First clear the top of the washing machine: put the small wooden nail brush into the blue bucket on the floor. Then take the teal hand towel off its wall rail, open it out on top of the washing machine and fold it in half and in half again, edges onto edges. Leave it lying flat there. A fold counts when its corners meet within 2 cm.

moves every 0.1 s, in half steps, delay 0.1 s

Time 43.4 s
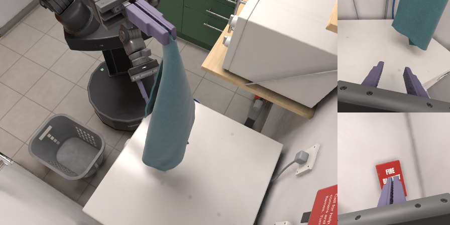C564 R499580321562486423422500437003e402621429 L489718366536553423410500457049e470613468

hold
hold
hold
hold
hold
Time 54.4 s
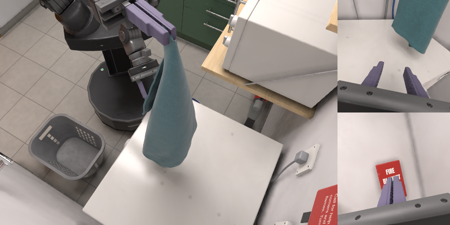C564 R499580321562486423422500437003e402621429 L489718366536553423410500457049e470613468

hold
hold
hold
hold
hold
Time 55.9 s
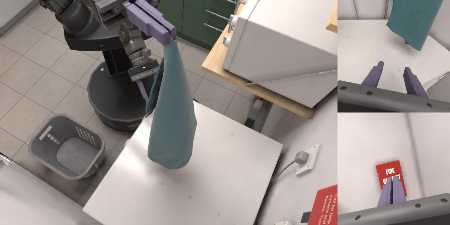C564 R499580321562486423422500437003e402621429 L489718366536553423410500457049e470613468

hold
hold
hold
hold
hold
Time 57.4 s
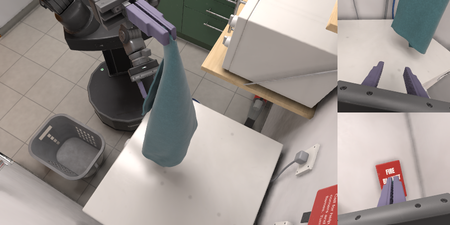C564 R499580321562487423422500437003e402621429 L489718366536553423409500457049e470613468

R486502502500490500500 L492492501497508496500
R480502503500486498500 L488492502497510494500
R477500508498480498500 L486490502499514494500e504496510
R473500511498478498500 L484486501499516494500
R471498509498476498500 L482486503499516492500
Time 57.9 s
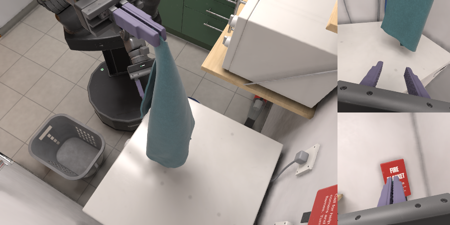C564 R495581321571486431430500428003e392623424 L486716366530551419406503467053e471612469

R471498509497476496500 L484488503499516492504
R466498506499478496500 L484488503499516492500
R469498507500476498500 L484488503499516492506
R471500507498476498500 L482486503499516494500
R470500505497476496500 L484486503499516494503
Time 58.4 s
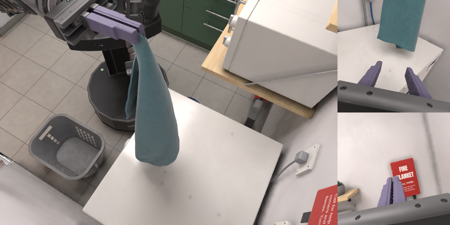C564 R486580322584484448447501415003e380634412 L481712366521548415402511482059e475611472

R471500507497476496500 L484488503499518492500
R471502507500478498500 L484488503497516492500
R477502506500480498500 L485488505497514494500
R481502507500482498500 L487488504499512496500
R487502508500488500500e519516491 L492492503499510496500
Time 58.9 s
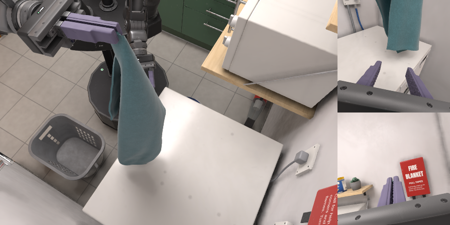C564 R478581323592481466465500406003e380644405 L477709367511546412401517496060e480609475

R491500506498492500500e517512493 L496496503
L498498502500502500500
hold
hold
hold
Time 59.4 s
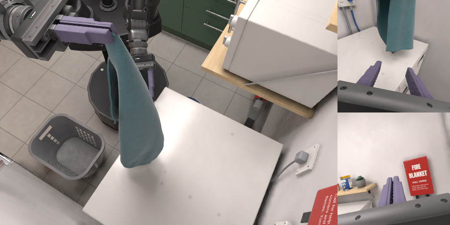C564 R476581324594481470470500405003e383646403 L476709367509545411402518500060e481609476

hold
R501498506
hold
R501498504
hold
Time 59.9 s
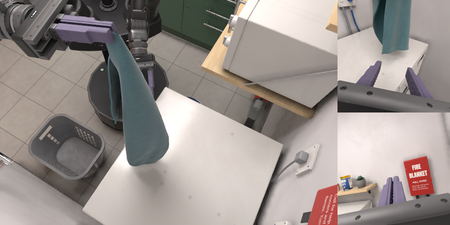C564 R477581324594481470470500405003e382646403 L476709367509545411402518500060e481609476

hold
hold
hold
hold
hold
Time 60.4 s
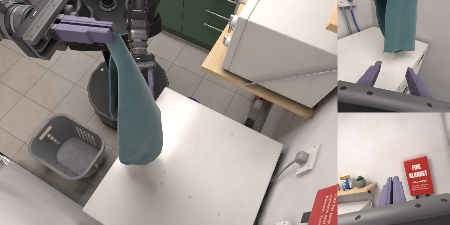C564 R477581324594481470470500405003e382646403 L476709367509545411402518500060e481609476

hold
hold
hold
hold
hold
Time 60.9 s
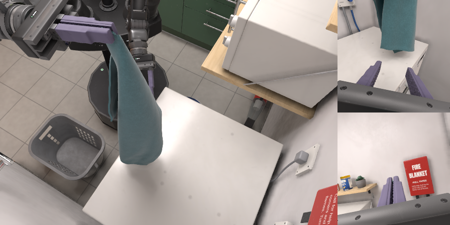C564 R477581324594481470470500405003e382646403 L476709367509545411402518500060e481609476

hold
hold
hold
hold
hold
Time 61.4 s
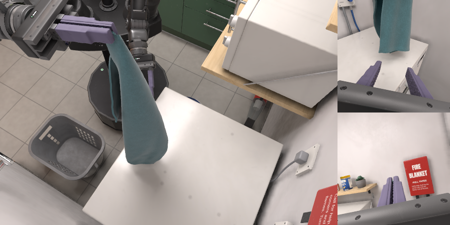C564 R477581324594481470470500405003e382646403 L476709367509545411402518500060e481609476

hold
hold
hold
hold
hold
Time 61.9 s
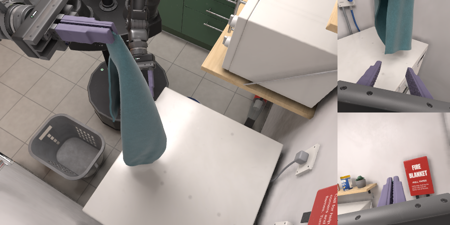C564 R477581324594481470470500405003e382646403 L476709367509545411402518500060e481609476

hold
hold
hold
hold
hold
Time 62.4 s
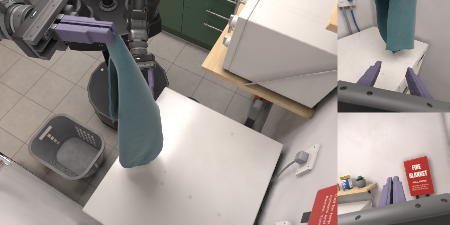C564 R477581324594481470470500405003e382646403 L476709367509545411402518500060e481609476

hold
hold
hold
hold
hold
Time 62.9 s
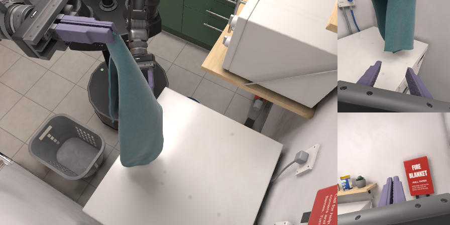C564 R477581324594481470470500405003e382646403 L476709367509545411402518500060e481609476

hold
hold
hold
hold
hold
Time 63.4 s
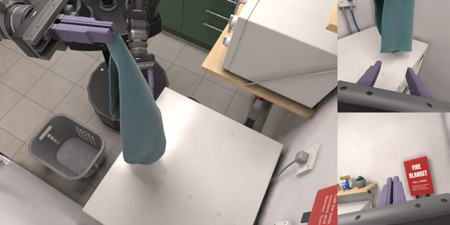C564 R477581324594481470470500405003e382646403 L476709367509545411402518500060e481609476

hold
hold
hold
hold
hold
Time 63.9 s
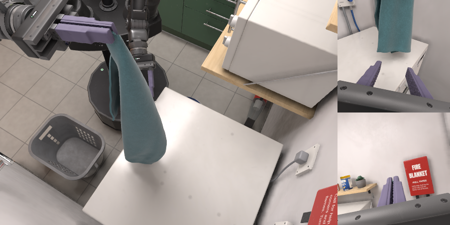C564 R477581324594481470470500405003e382646403 L476709367509545411402518500060e481609476

hold
hold
hold
hold
hold
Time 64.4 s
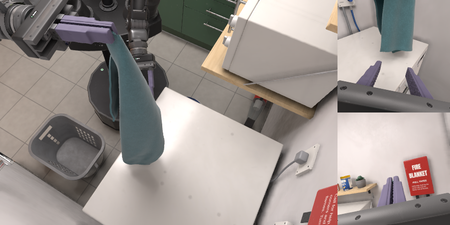C564 R477581324594481470470500405003e382646403 L476709367509545411402518500060e481609476

hold
hold
hold
hold
hold
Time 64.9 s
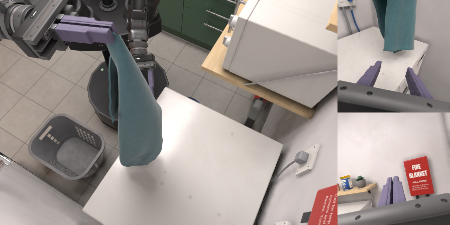C564 R477581324594481470470500405003e382646403 L476709367509545411402518500060e481609476

hold
hold
hold
hold
hold
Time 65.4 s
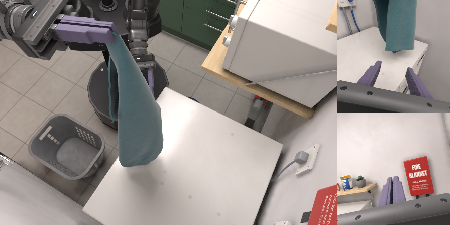C564 R477581324594481470470500405003e382646403 L476709367509545411402518500060e481609476

hold
hold
hold
hold
hold
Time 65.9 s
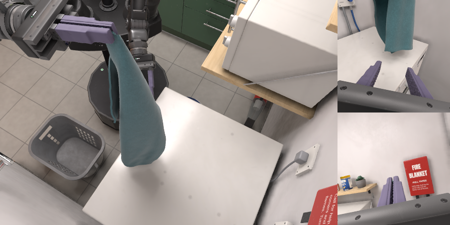C564 R477581324594481470470500405003e382646403 L476709367509545411402518500060e481609476

hold
hold
hold
hold
hold
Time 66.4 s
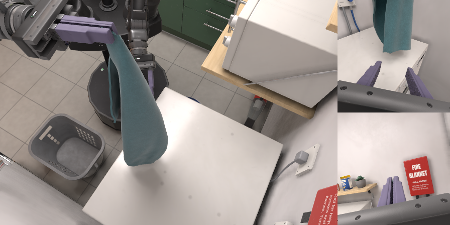C564 R477581324594481470470500405003e382646403 L476709367509545411402518500060e481609476

hold
hold
hold
hold
hold
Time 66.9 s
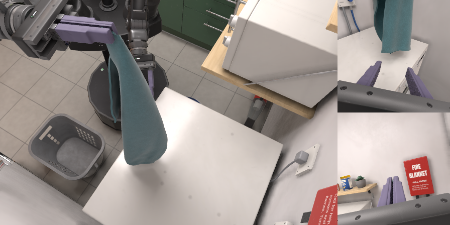C564 R477581324594481470470500405003e382646403 L476709367509545411402518500060e481609476

hold
hold
hold
hold
hold
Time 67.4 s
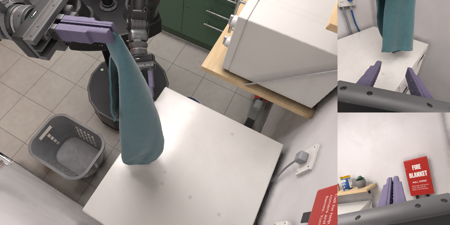C564 R477581324594481470470500405003e382646403 L476709367509545411402518500060e481609476

hold
hold
hold
hold
hold
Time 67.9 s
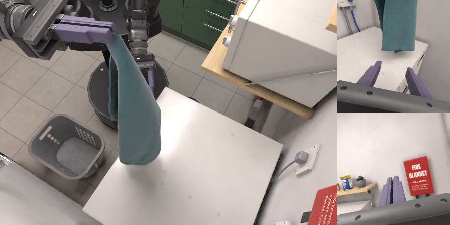C564 R477581324594481470470500405003e382646403 L476709367509545411402518500060e481609476

hold
hold
hold
hold
hold
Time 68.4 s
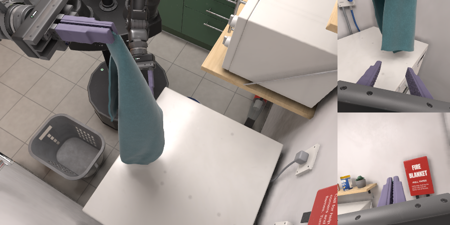C564 R477581324594481470470500405003e382646403 L476709367509545411402518500060e481609476

hold
hold
hold
hold
hold
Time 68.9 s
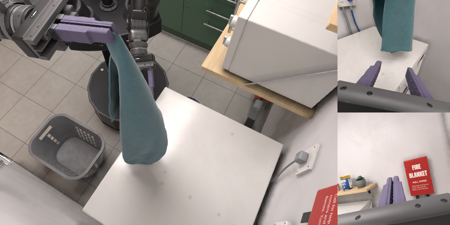C564 R477581324594481470470500405003e382646403 L476709367509545411402518500060e481609476

hold
hold
hold
hold
hold
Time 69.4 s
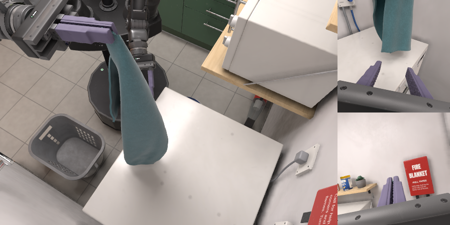C564 R477581324594481470470500405003e382646403 L476709367509545411402518500060e481609476

hold
hold
hold
hold
hold
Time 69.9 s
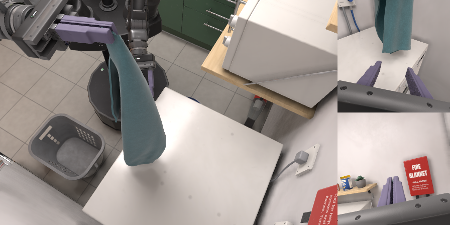C564 R477581324594481470470500405003e382646403 L476709367509545411402518500060e481609476

hold
hold
hold
hold
hold
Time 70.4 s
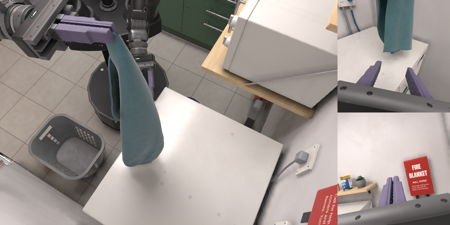C564 R477581324594481470470500405003e382646403 L476709367509545411402518500060e481609476

hold
hold
hold
hold
hold
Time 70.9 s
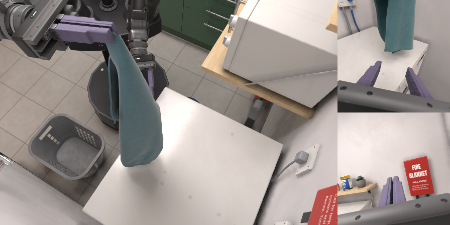C564 R477581324594481470470500405003e382646403 L476709367509545411402518500060e481609476

hold
hold
hold
hold
hold
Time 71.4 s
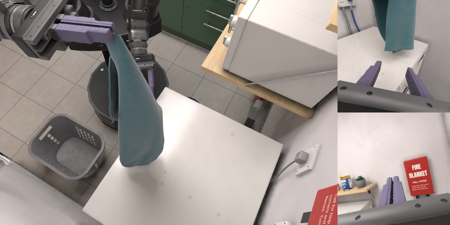C564 R477581324594481470470500405003e382646403 L476709367509545411402518500060e481609476

hold
hold
hold
hold
hold
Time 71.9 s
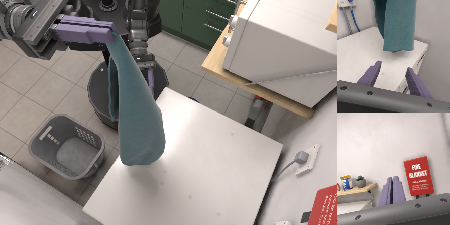C564 R477581324594481470470500405003e382646403 L476709367509545411402518500060e481609476

hold
hold
hold
hold
hold
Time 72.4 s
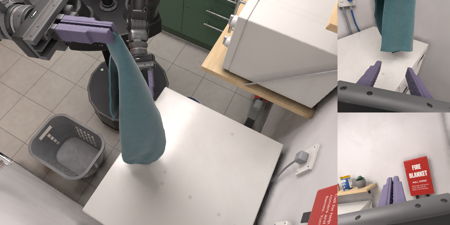C564 R477581324594481470470500405003e382646403 L476709367509545411402518500060e481609476

hold
hold
hold
hold
hold
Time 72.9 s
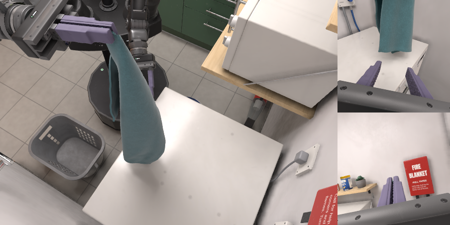C564 R477581324594481470470500405003e382646403 L476709367509545411402518500060e481609476

hold
hold
hold
hold
hold
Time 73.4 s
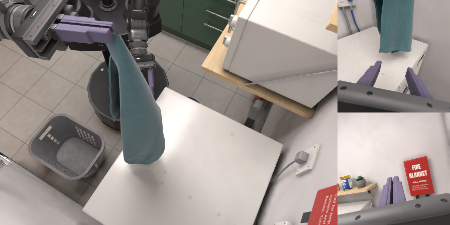C564 R477581324594481470470500405003e382646403 L476709367509545411402518500060e481609476

hold
hold
hold
hold
hold
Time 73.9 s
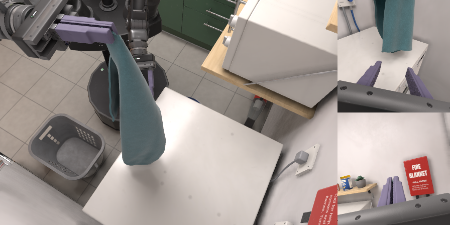C564 R477581324594481470470500405003e382646403 L476709367509545411402518500060e481609476

hold
hold
hold
hold
hold
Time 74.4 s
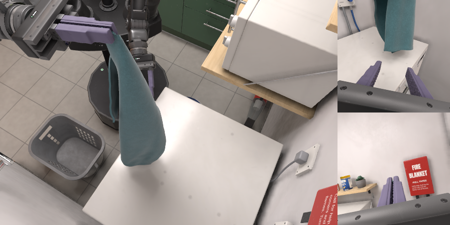C564 R477581324594481470470500405003e382646403 L476709367509545411402518500060e481609476

hold
hold
hold
hold
hold
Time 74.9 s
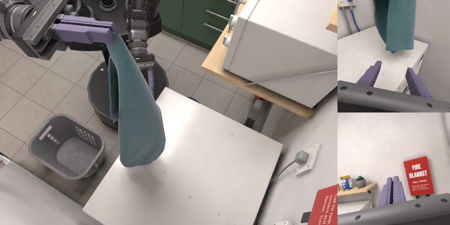C564 R477581324594481470470500405003e382646403 L476709367509545411402518500060e481609476

L507498491498502498500
L514496477494504499497
L524496461490508500500
L529494446487512498500e529520456
L530496438488512500500e540526450
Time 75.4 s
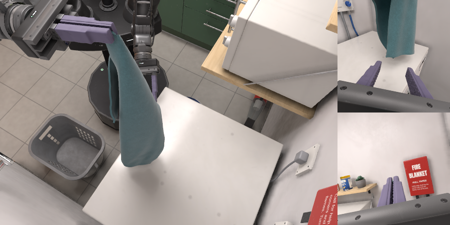C564 R477581324594481470470500405003e382646403 L479709360505541409402519503060e483611471

L526496437488512500492e544528448
L514496441490510500500e535528453
L505496446492506499500e524526461
L498496454494504501500e519522468
L494496465496504501500e518518475
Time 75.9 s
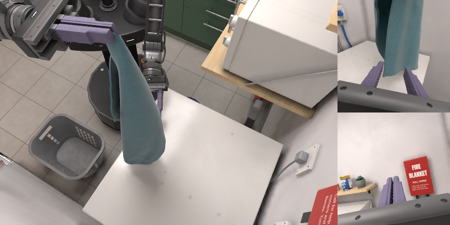C564 R477581324594481470470500405003e382646403 L484708343498532405402520509050e492618459

L496498476e515514483
L498498486498502500500e510510488
L499496494e505506493
hold
hold
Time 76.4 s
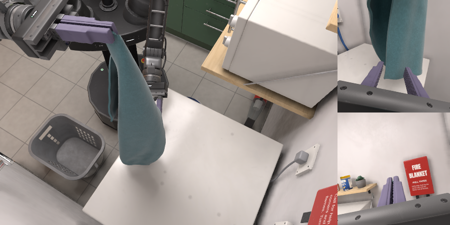C564 R477581324594481470470500405003e382646403 L483708337496531405403520511050e495621455

L500498502500500500460
L500498502500500500460
L500498502500500500460
hold
L500498502500500500460
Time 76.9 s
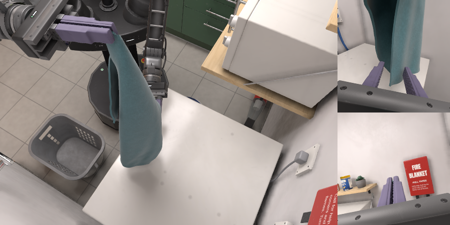C564 R477581324594481470470500405003e382646403 L483708337496531405403520511042e495621455

L500498502500500500462
hold
hold
hold
hold
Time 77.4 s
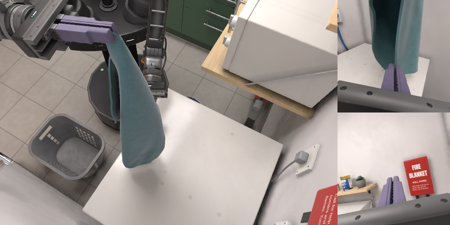C564 R477581324594481470470500405003e382646403 L483708337496531405403520511003e495621455

hold
hold
hold
hold
hold
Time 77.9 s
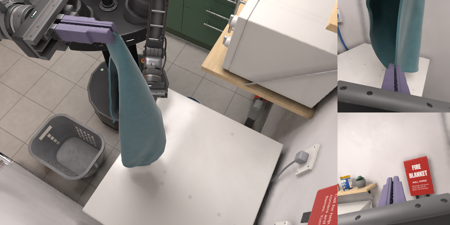C564 R477581324594481470470500405003e382646403 L483708337496531405403520511003e495621455

hold
hold
hold
hold
hold
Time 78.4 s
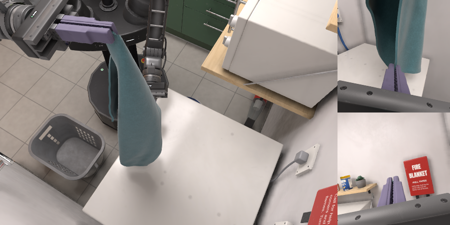C564 R477581324594481470470500405003e382646403 L483708337496531405403520511003e495621455

hold
hold
hold
hold
hold
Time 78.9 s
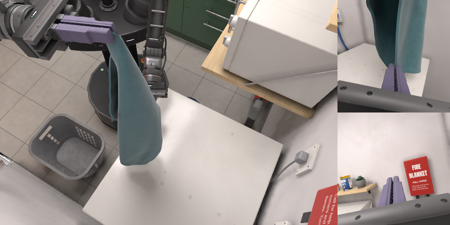C564 R477581324594481470470500405003e382646403 L483708337496531405403520511003e495621455

hold
hold
hold
hold
hold
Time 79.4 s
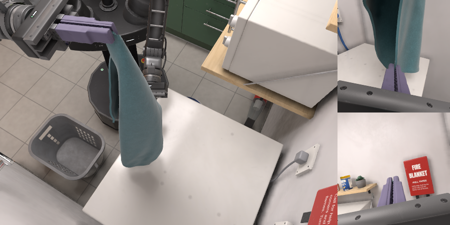C564 R477581324594481470470500405003e382646403 L483708337496531405403520511003e495621455

hold
hold
hold
hold
hold
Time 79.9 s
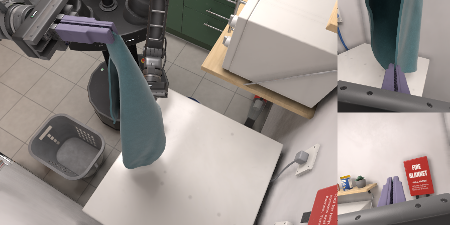C564 R477581324594481470470500405003e382646403 L483708337496531405403520511003e495621455

hold
hold
hold
hold
hold
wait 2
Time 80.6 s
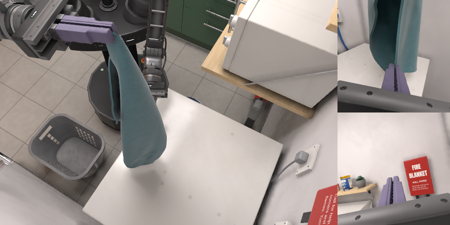C564 R477581324594481470470500405003e382646403 L483708337496531405403520511003e495621455

hold
hold
hold
hold
hold
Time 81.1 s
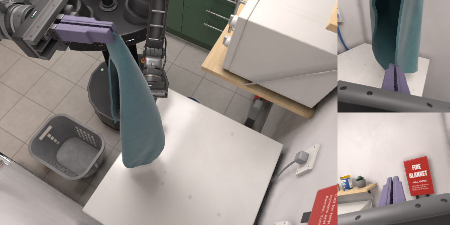C564 R477581324594481470470500405003e382646403 L483708337496531405403520511003e495621455

hold
hold
hold
hold
hold
